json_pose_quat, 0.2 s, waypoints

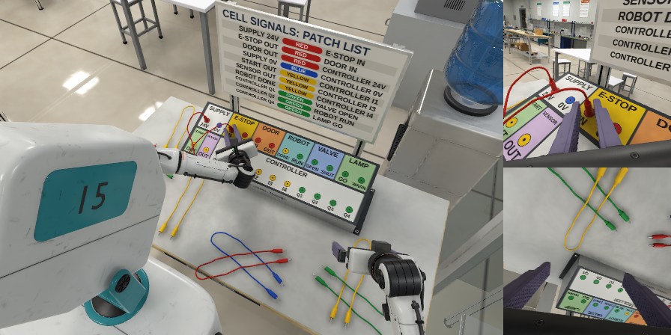R 469 -358 180, 54 20 -82, -34 94 0, 128. L 729 185 126, 76 61 -22, 65 -71 27, 23. Base. Camera 15 -272 981, 55 29 -79, 47 -88 0
{"right": {"position": [0.469, -0.358, 0.180], "rotation": [0.298, -0.164, 0.939, 0.053], "gripper": 0.128}, "left": {"position": [0.729, 0.185, 0.126], "rotation": [0.124, -0.693, -0.361, -0.612], "gripper": 0.023}, "base": [0.000, 0.000, 0.000]}

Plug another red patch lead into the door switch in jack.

{"left": {"position": [0.726, 0.182, 0.127], "rotation": [0.125, -0.693, -0.361, -0.611]}}
